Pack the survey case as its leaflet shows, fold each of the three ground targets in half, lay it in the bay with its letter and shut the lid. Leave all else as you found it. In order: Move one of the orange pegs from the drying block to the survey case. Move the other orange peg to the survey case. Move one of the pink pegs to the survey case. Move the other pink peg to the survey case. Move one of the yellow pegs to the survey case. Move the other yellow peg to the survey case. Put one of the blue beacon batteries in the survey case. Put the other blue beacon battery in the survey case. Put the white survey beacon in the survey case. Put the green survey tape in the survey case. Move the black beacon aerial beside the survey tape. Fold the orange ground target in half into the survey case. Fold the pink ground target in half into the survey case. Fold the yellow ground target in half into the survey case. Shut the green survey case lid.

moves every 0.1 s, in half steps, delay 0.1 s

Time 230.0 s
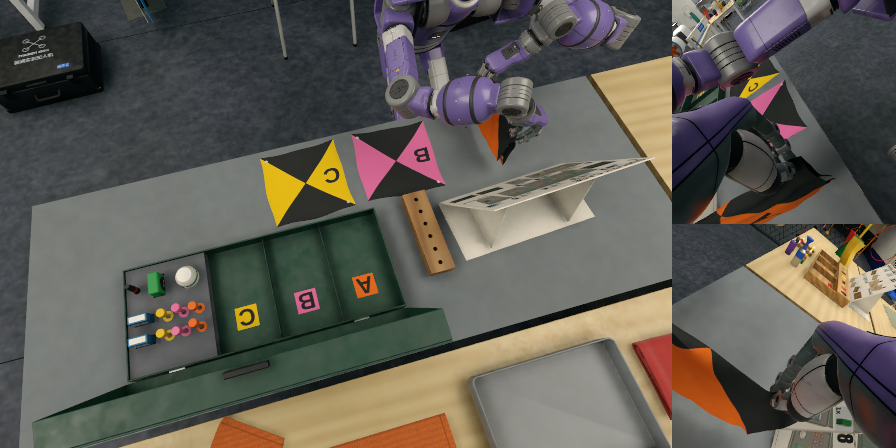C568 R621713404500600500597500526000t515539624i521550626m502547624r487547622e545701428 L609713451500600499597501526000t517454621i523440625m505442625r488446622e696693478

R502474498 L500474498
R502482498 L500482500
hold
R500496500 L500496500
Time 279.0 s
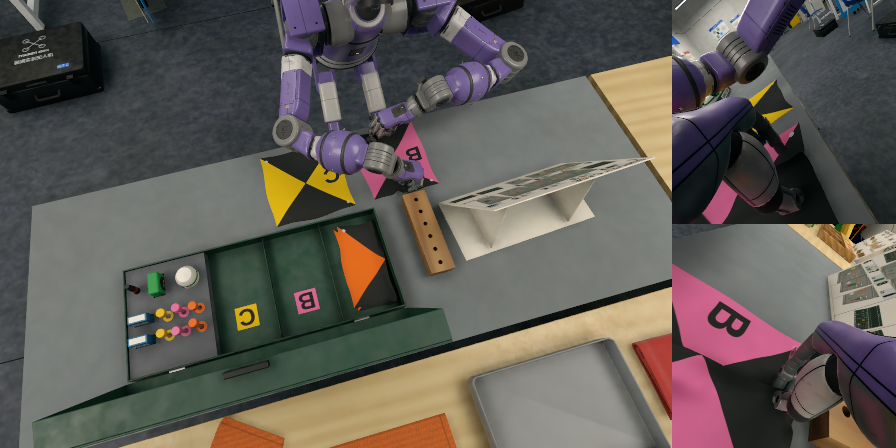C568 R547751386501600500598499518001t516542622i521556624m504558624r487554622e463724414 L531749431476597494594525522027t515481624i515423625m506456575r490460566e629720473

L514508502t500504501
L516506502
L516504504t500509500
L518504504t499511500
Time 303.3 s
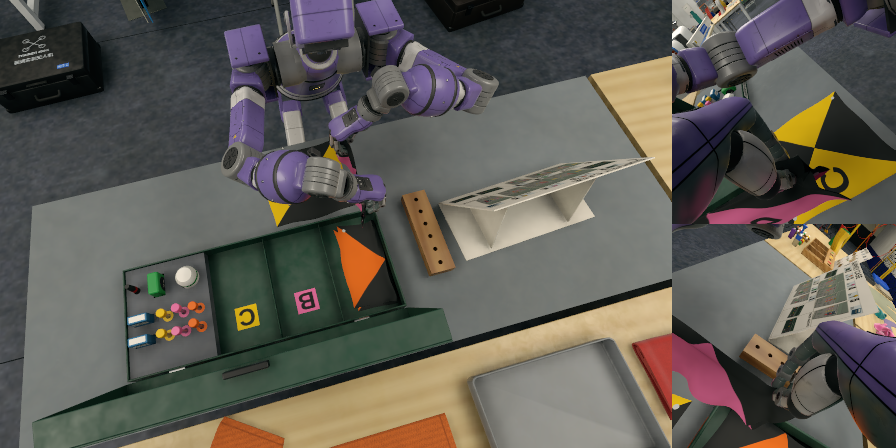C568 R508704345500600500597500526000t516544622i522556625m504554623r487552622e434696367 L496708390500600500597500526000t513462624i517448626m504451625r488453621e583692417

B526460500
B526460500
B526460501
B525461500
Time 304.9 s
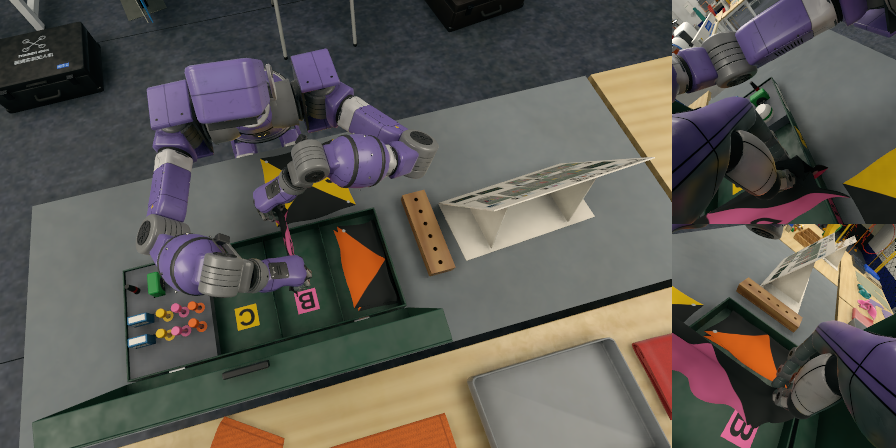C568 R468704301500600500597500526000t516544622i522556625m504554623r487552622e394696324 L455708346500600500597500526000t513462624i517448626m504451625r488453621e543692374

B504494500
hold
hold
hold
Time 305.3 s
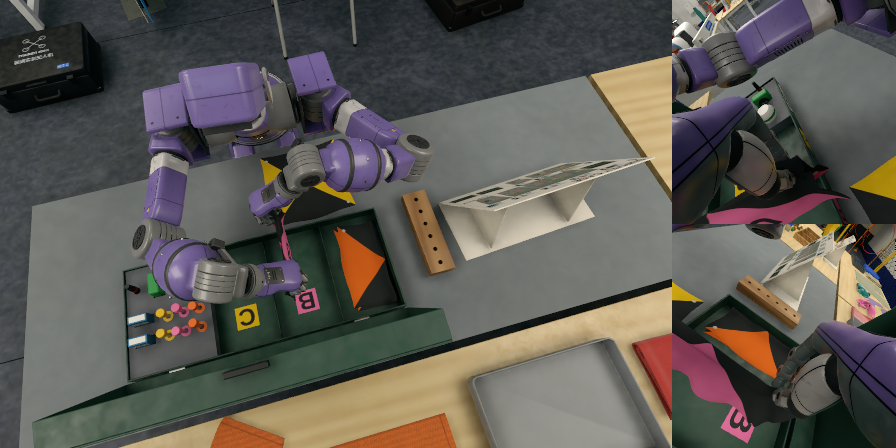C568 R466704299500600500597500526000t516544622i522556625m504554623r487552622e392696321 L454708344500600500597500526000t513462624i517448626m504451625r488453621e540692371

hold
hold
hold
hold
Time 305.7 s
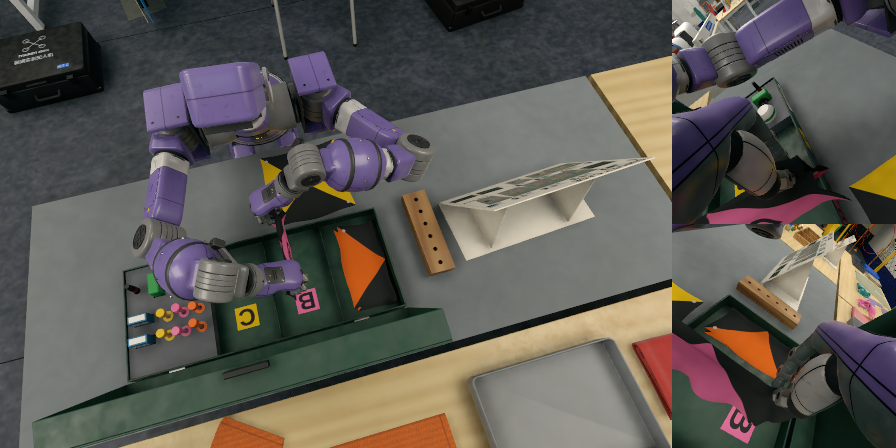C568 R466704299500600500597500526000t516544622i522556625m504554623r487552622e392696321 L454708344500600500597500526000t513462624i517448626m504451625r488453621e540692371

hold
hold
hold
hold
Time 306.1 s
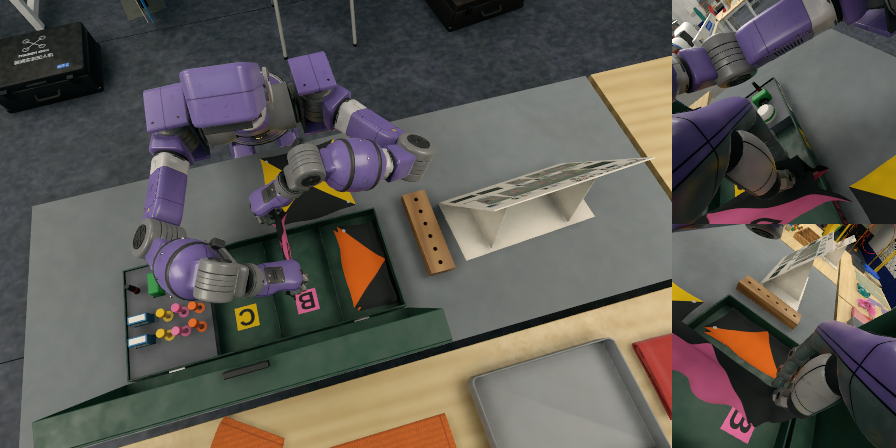C568 R466704299500600500597500526000t516544622i522556625m504554623r487552622e392696321 L454708344500600500597500526000t513462624i517448626m504451625r488453621e540692371

hold
hold
hold
hold
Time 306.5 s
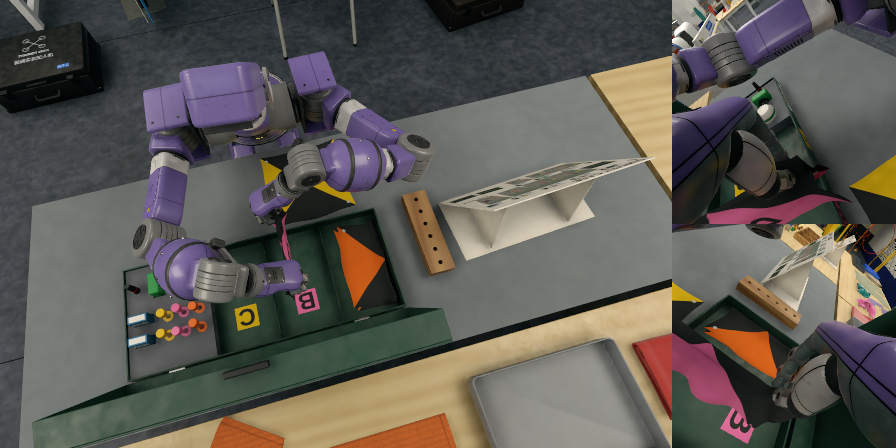C568 R466704299500600500597500526000t516544622i522556625m504554623r487552622e392696321 L454708344500600500597500526000t513462624i517448626m504451625r488453621e540692371

hold
hold
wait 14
R495502495 L497502495
R490506488 L492506489
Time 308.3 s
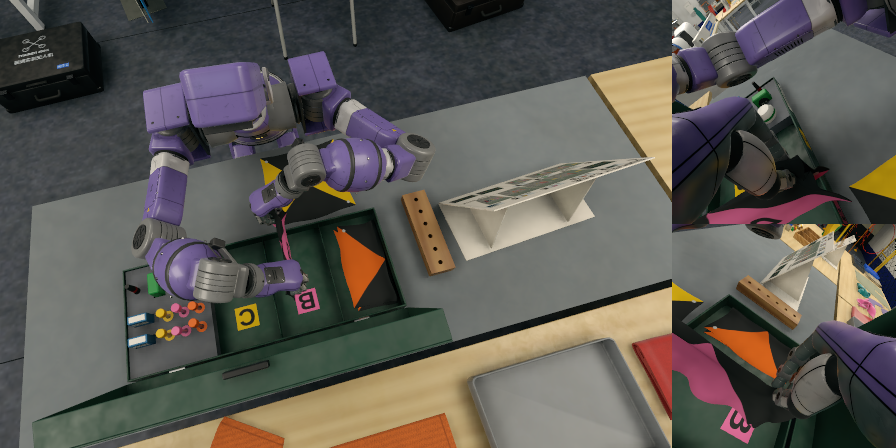C568 R466704299500600500597500526000t516544622i522556625m504554623r487552622e392696321 L454708344500600500597500526000t513462624i517448626m504451625r488453621e540692371

R483510479 L484508482
R478512473500500502500 L479510475500500498500
R471514465 L473514466
R467516461 L470516459
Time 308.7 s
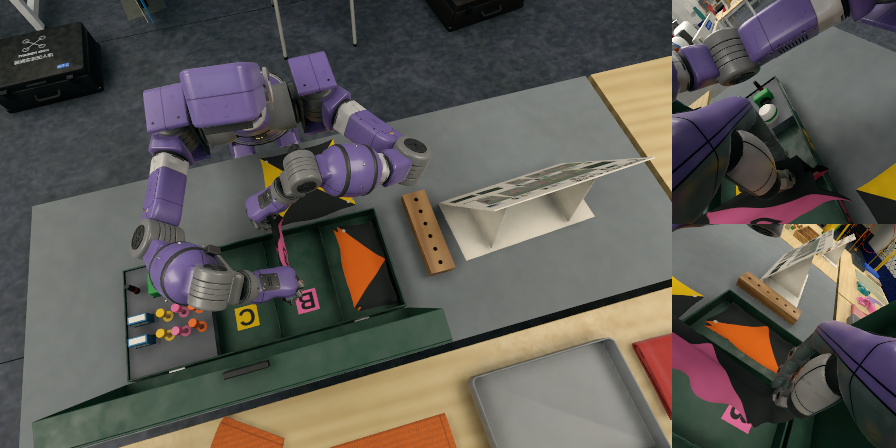C568 R462706294499600500597501526000t516544622i522556625m504554623r487552622e390696321 L450710340501600501597499526000t513462624i517448626m504451625r488453621e536692367

R466518457500500502500 L468516457500500498500
R468520457 L468518457
R479528463497500504500 L475524460498500498500
R492538471 L487528464498500498500
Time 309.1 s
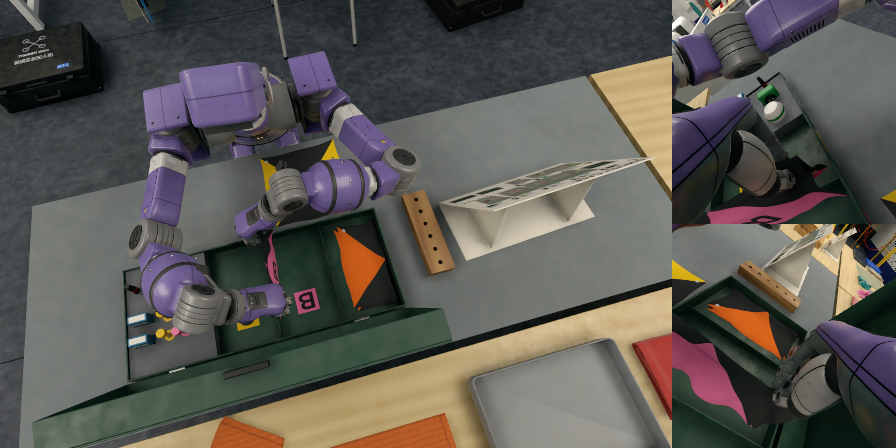C568 R455710285498600500597502526000t516544622i522556625m504554623r487552622e390697321 L444714331502600501597498526000t513462624i517448626m504451625r488453621e529694361

R516542486497500504500 L507532477
R534540501499500504500 L525534492500500498500
R547538511499500504500 L538536505
R547538513 L539534512500500498500e534514527
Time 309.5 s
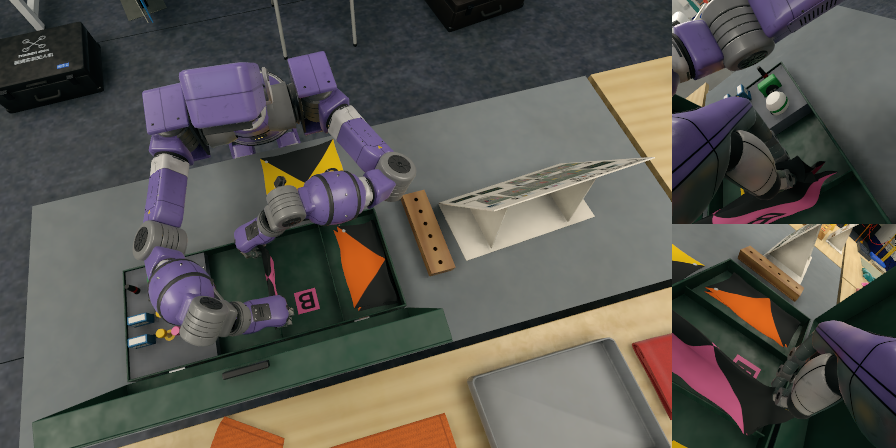C568 R459718283495600499596505526000t516544622i522556625m504554623r487552622e394700321 L446721327503600501597496526000t513462624i517448626m504451625r488453621e531698362

R545542511498500502500 L539536512
R541542508 L535538511500500498500
R539544510500500502500 L537542511
R535542509 L537540509500500498500
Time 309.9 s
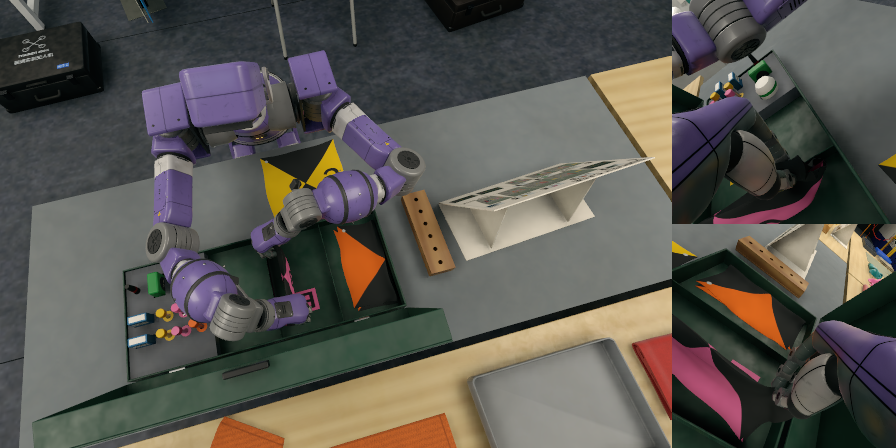C568 R469727285494600498596506526000t516544622i522556625m504554623r487552622e399704322 L454729330504600501597495526000t513462624i517448626m504451625r488453621e538702368

R537544509500500502500 L535540509500500498500
R539546510 L535540509500500498500
R541544510 L535542509500500498500
R539544510498500502500e521512505 L535540507
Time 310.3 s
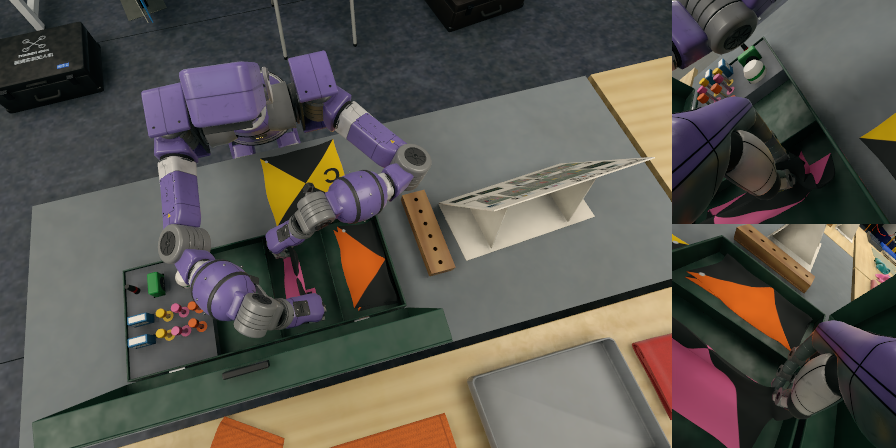C568 R476736287493600499596507526000t516544622i522556625m504554623r487552622e404708323 L462737332505600501596494526000t513462624i517448626m504451625r488453621e543707375

R535540509 L531536509500500498500
R529530508 L525530508
R520520505 L517522507500500498500
R514514504 L511516506
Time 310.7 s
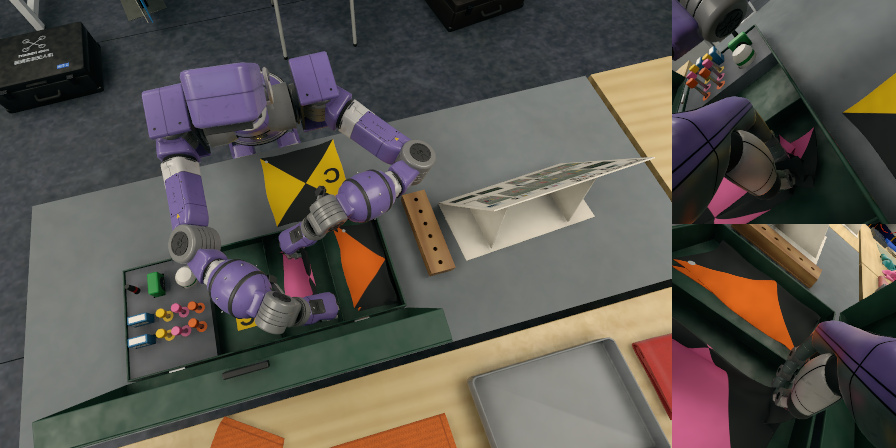C568 R483744289492600498596508526000t516544622i522556625m504554623r487552622e408710324 L468744333506600501596494526000t513462624i517448626m504451625r488453621e546710380

R508508503 L506506503
hold
hold
hold
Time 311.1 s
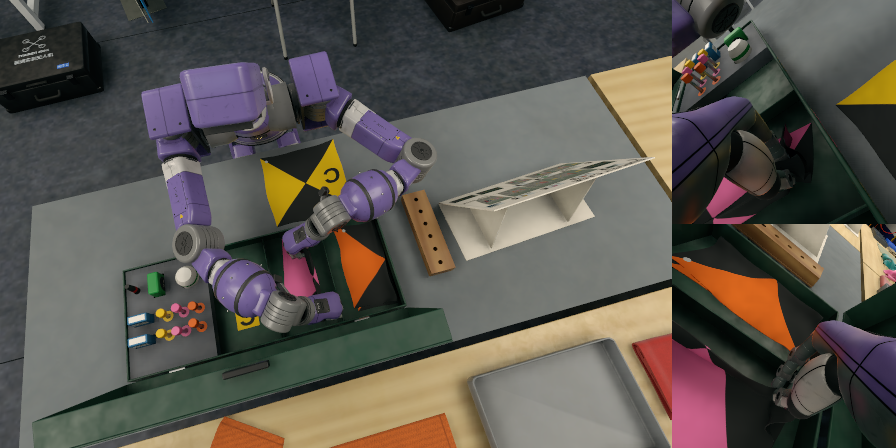C568 R485745290492600498596508526000t516544622i522556625m504554623r487552622e409711325 L469745334507600502596493526000t513462624i517448626m504451625r488453621e547710380

Ri498488496 Lm500505497
Rt500507497i498493498m500501500r500504500 Lt503488496i503508497m500499499r499494501
Rt500494500i499502499m500507501r500508500 Lt502502500i503494500m500489500r500490500
Rt499486502i500507500m500510502r500511500 Lt501511501i502485500m500485501r499478502
Rt500485502i500508500 Lt500513501i501483500m500486500r500484500
Rt500490502i500506501r500505500 Li501489500m500491500r500491499
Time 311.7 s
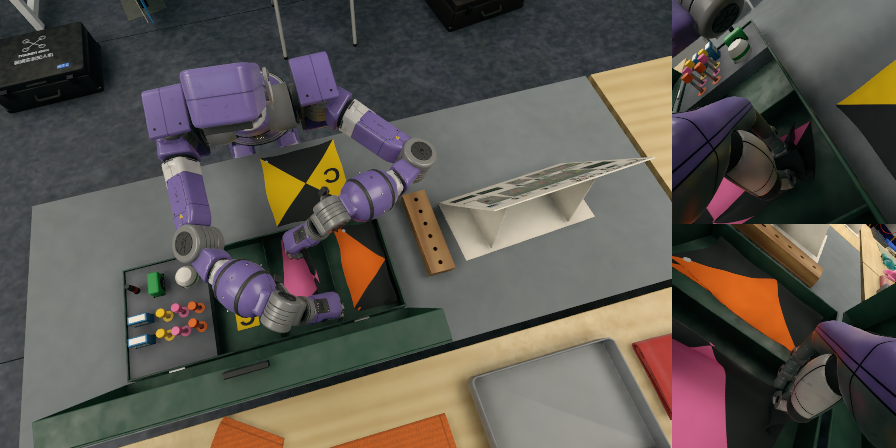C568 R485745290492600498596508526010t515535623i521560625m504562625r487561622e409711325 L469745334507600502596493526014t515468624i520439626m504439625r487437623e547710380

Lt500504500i500497500
Rt500499500
Rt500501500 Li500501500
hold
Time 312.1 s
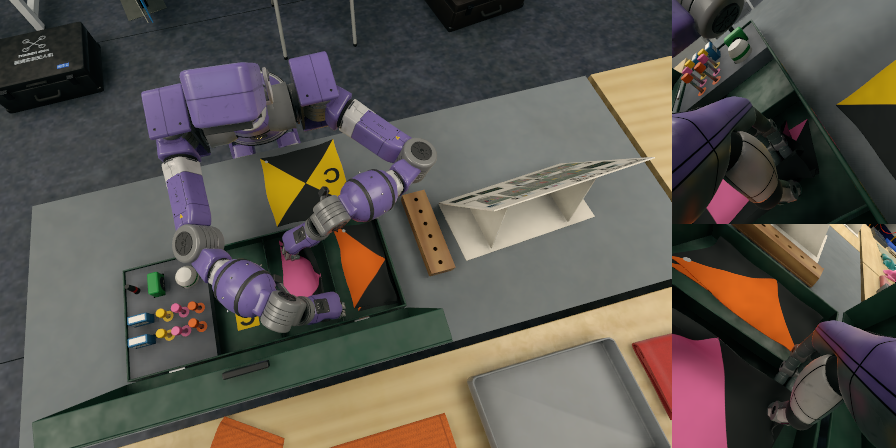C568 R485745290492600498596508526019t515530625i521564625m504564625r487564622e409711325 L469745334507600502596493526027t515474624i521433626m504432625r487433621e547710380

hold
R500498500
R500492498 L506494501
R500484498 L510486501e507486507
R502472502 L514472504
R501460504 L513462506
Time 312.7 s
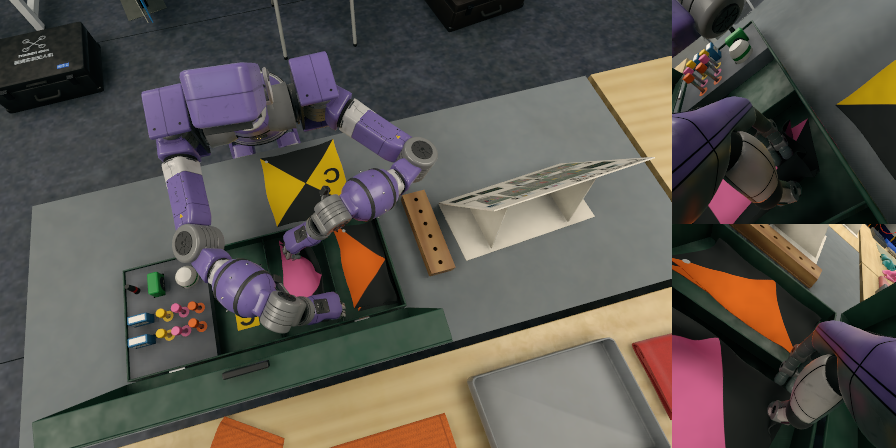C568 R485743289492600498596508526019t515530625i521564625m504564625r487564622e410709325 L470743334507600502596493526027t515474624i521433626m504432625r487433621e548708381

R499456506 L511456508
R497456506 L506454511
R495458509502500498500 L500456512500500502500
R494458513 L496460514499500504500
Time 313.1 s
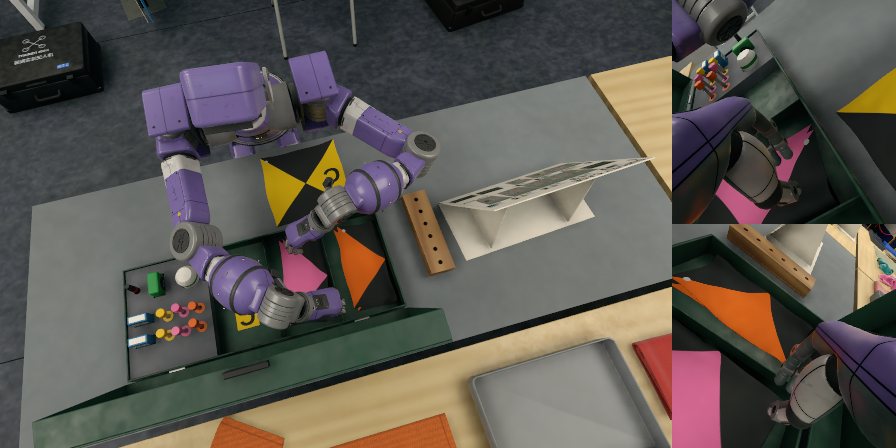C568 R484734291492600498596508526019t515530625i521564625m504564625r487564622e409705324 L472734336507600501596493526027t515474624i521433626m504432625r487433621e549704382

R492462515500500498500 L492460513
R492464513501500496500 L492462513500500502500
R494470511 L492468513499500504500
R497478508 L497478510
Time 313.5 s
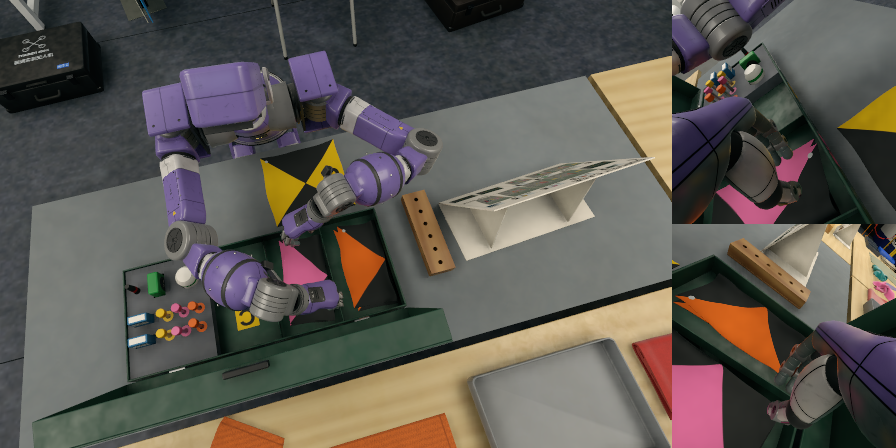C568 R483727293494600498596506526019t515530625i521564625m504564625r487564622e407703323 L471727338505600501597495526027t515474624i521433626m504432625r487433621e549702382

R497488504
L500498500
L500500500
hold
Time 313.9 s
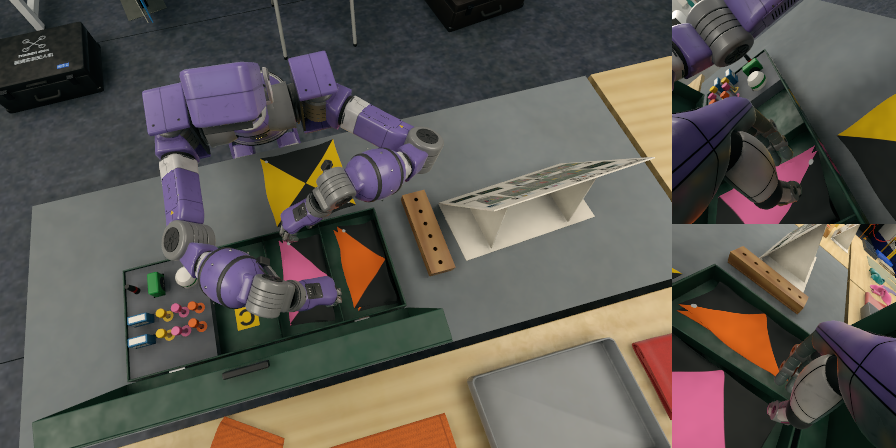C568 R482724294495600499596506526019t515530625i521564625m504564625r487564622e406702323 L470724340503600501597497526027t515474624i521433626m504432625r487433621e549701382

B499501500
B494503500
B484506501
B472511501
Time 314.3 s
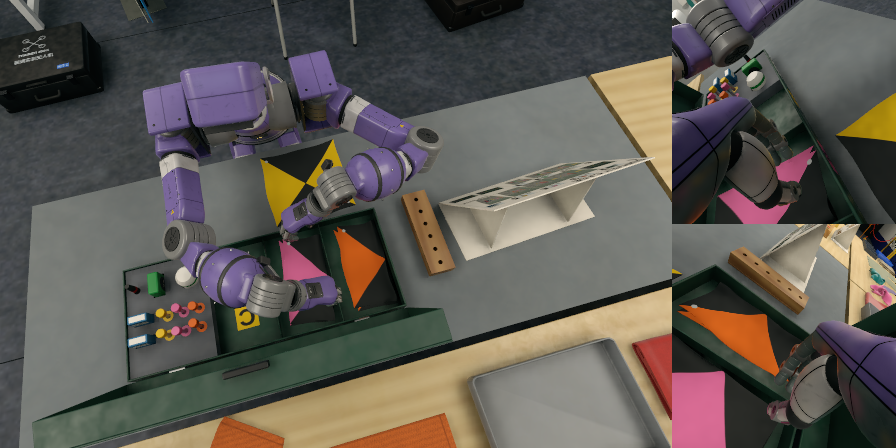C568 R483724295495600499596506526019t515530625i521564625m504564625r487564622e407702324 L471724341503600501597497526027t515474624i521433626m504432625r487433621e549701383

B460516501
B451520501
B445522502
B441523502
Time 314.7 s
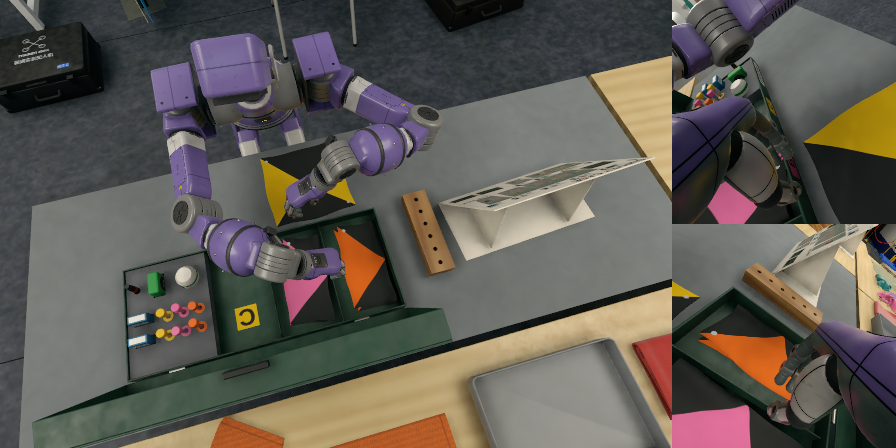C568 R486724318495600499596506527019t515530625i521564625m504564625r487564622e410702346 L474724363503600501596497526027t515474624i521433626m504432625r487433621e552701406

B437525502
B438525502
B441524502
B446521502
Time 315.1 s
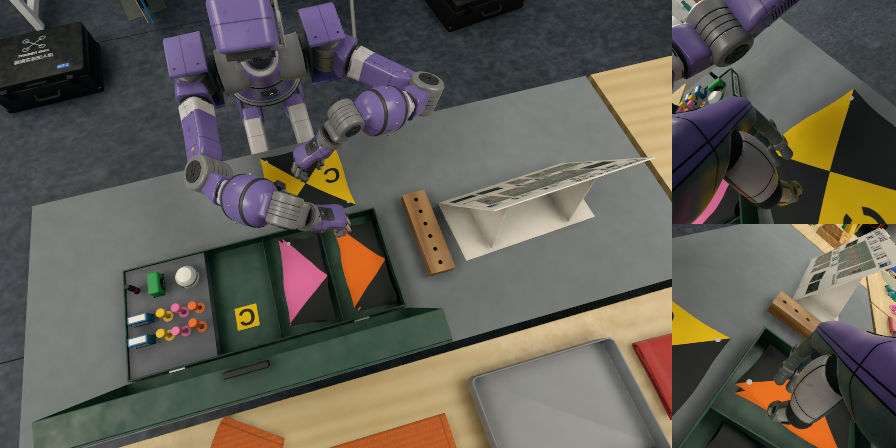C568 R490724343495600499596506527019t515530625i521564625m504564625r487564622e413702367 L477724388503600501596497527027t515474624i521433626m504432625r487433621e555701428

B455518502
B464515501
B475510501
B486505500
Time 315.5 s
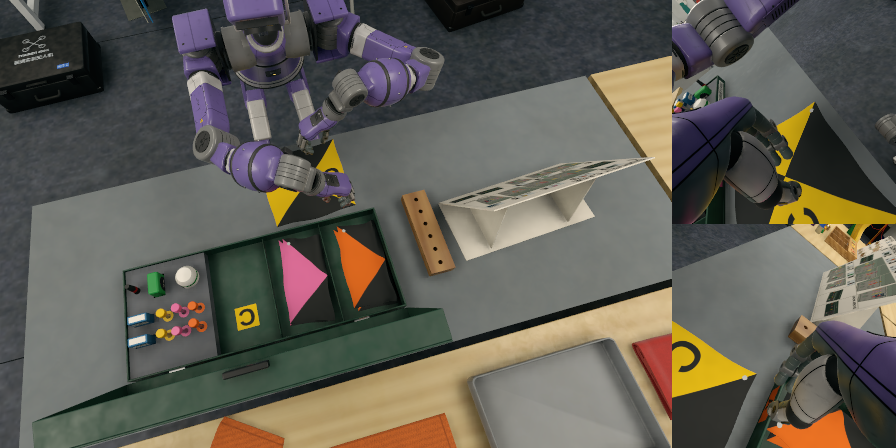C568 R493724363495600498596506527019t515530625i521564625m504564625r487564622e416702388 L480724408503600500596497527027t515474624i521433626m504432625r487433621e558701450

hold
hold
hold
hold
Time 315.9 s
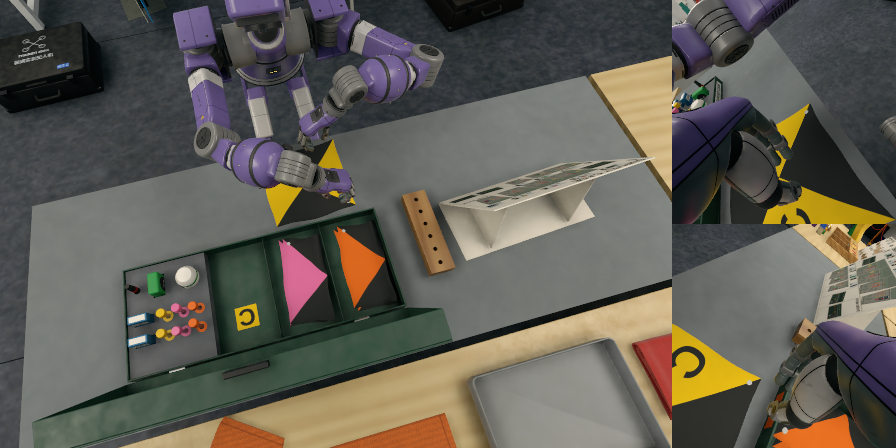C568 R493724364495600499596506527019t515530625i521564625m504564625r487564622e416702392 L480724409503600501596497527027t515474624i521433626m504432625r487433621e558701453

hold
hold
hold
R493508503t500496500i500503500m500504500r500504500 L492508501
R485516506500500498500 L480516501500500502500
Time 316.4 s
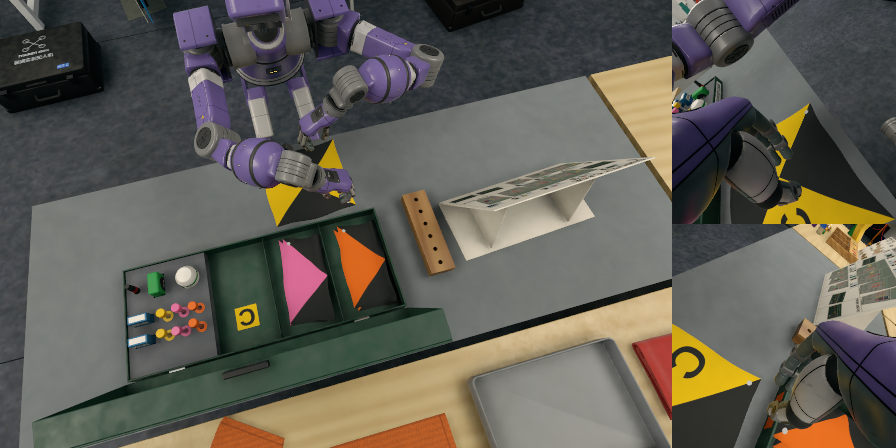C568 R493724364495600499596506527019t515530625i521564625m504564625r487564622e416702392 L480724410503600501596497527027t515474624i521433626m504432625r487433621e558701453

R474528508501500496500t500497500 L465528503
R468538509503500494500 L455538505500500502500
R466544511503500494500 L450542506499500504500
R466544511 L451542504
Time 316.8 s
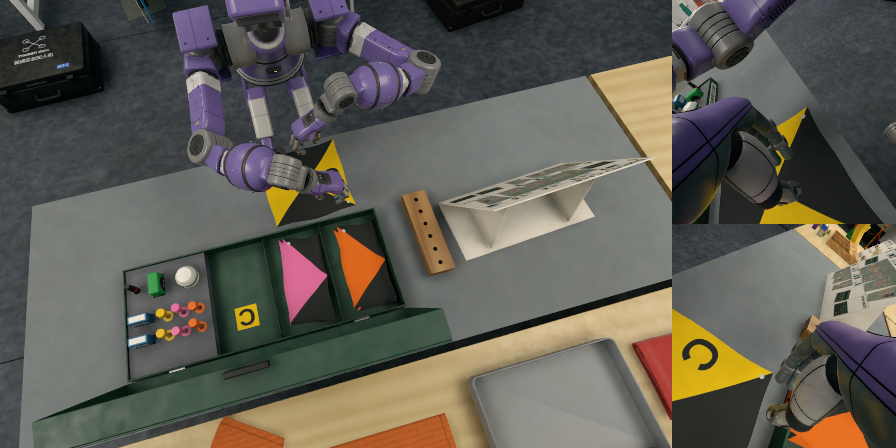C568 R486732367498600499596502527026t515526625i521567625m504568625r487568622e407711391 L471732410502600500596498527027t515474624i521433626m504432625r487433621e555705449

R470546509501500496500 L455542505499500504500
R476548508 L459544506
R485552506502500498500 L465550505
R491550503 L473552502498500502500
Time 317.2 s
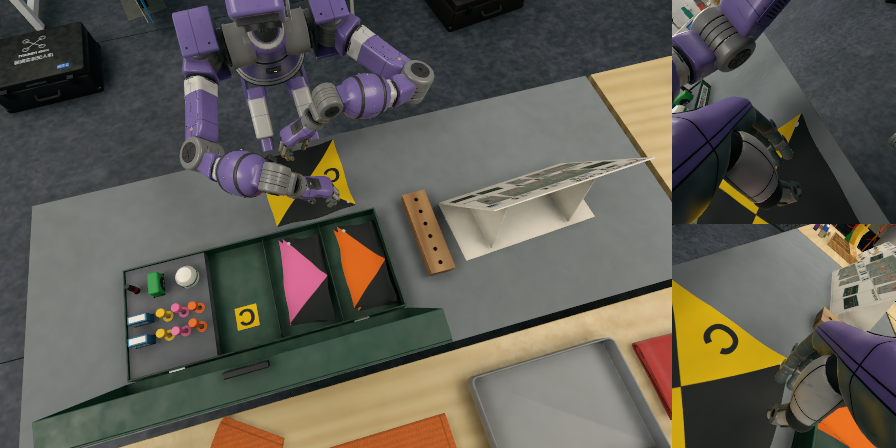C568 R481742368500600500596500527026t515526625i521567625m504568625r487568622e400719393 L462741411500600500596500527027t515474624i521433626m504432625r487433621e551710445

R498542500 L486544502e498520502
R500530500 L496532501
L500518500
R500504500
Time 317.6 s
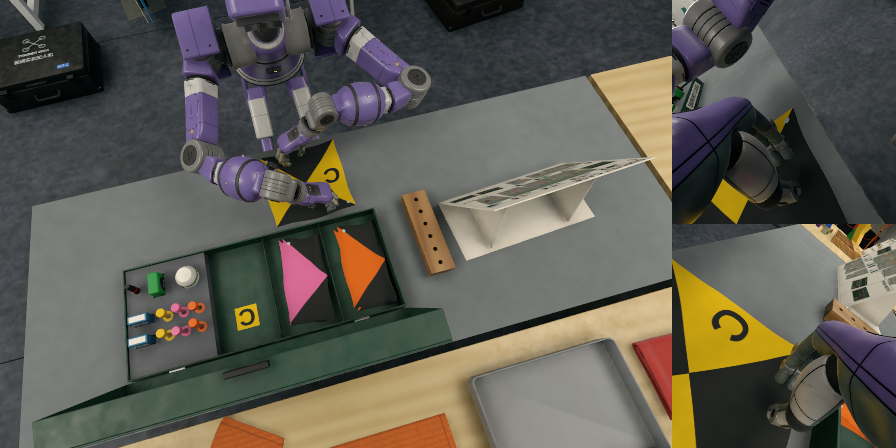C568 R481748368500600500596500527026t515526625i521567625m504568625r487568622e399723394 L460748411500600500596501527027t515474624i521433626m504432625r487433621e550713445

L500500500
hold
Lt499508500
Lt499510500
Lt498510501
hold
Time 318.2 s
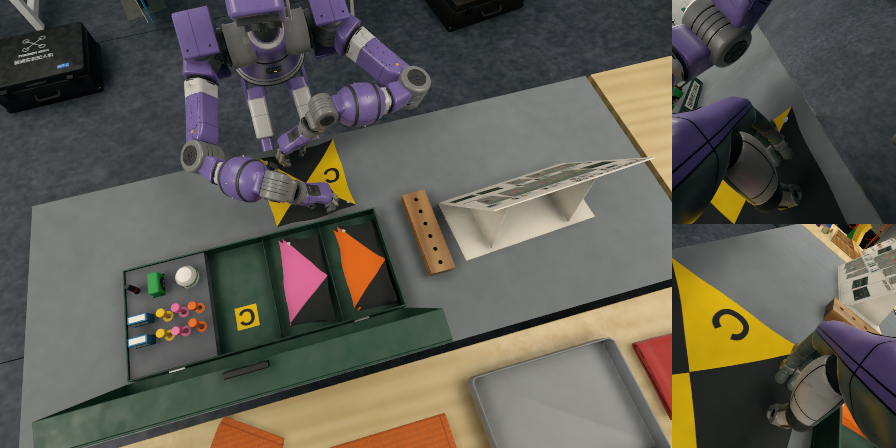C568 R481748368500600500596500527026t515526625i521567625m504568625r487568622e399723394 L460748411499600499596501527034t514482624i521433626m504432625r487433621e551714445

Lt499504501
Lt499505501
Lt499506500
Lt499506500
Lt499506500
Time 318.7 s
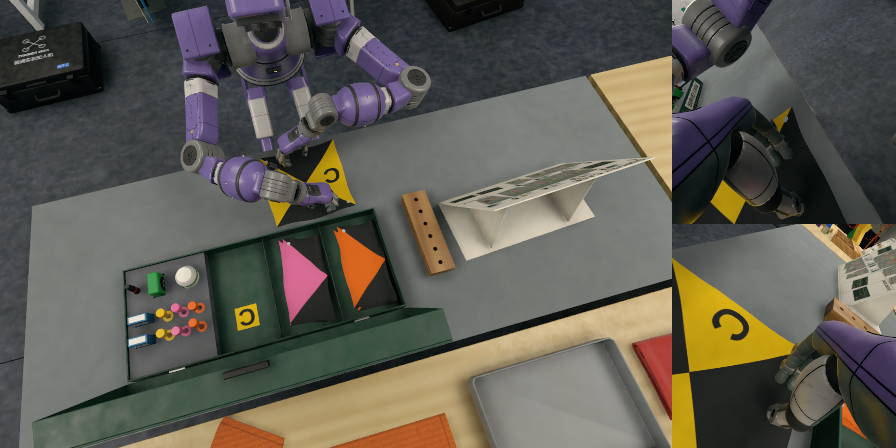C568 R481748368500600500596500527026t515526625i521567625m504568625r487568622e399723394 L460748411499600499596501527042t512490626i521433626m504432625r487433621e551714445

hold
Lt499505500
Lt499506499
Lt499506499
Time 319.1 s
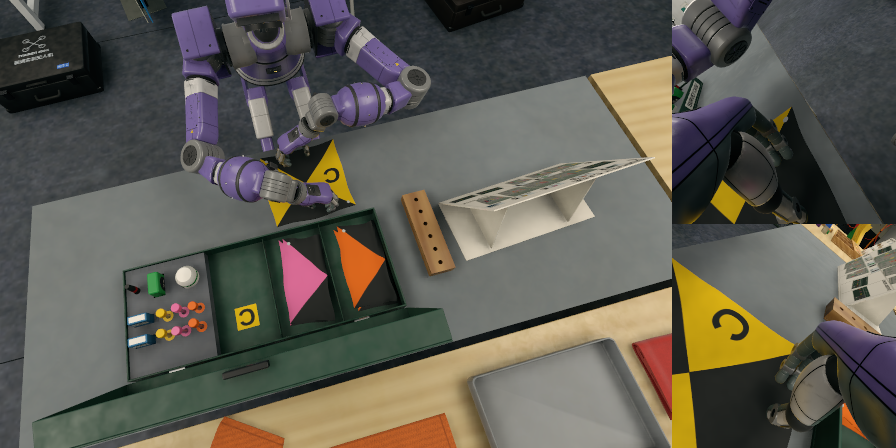C568 R481748368500600500596500527026t515526625i521567625m504568625r487568622e399723394 L460748411499600499596501527051t511498626i521433626m504432625r487433621e551714445

Rt499493500 Lt499506499
Rt499490500
Rt498488501 Lt499504499
Rt498492501 Lt499504499
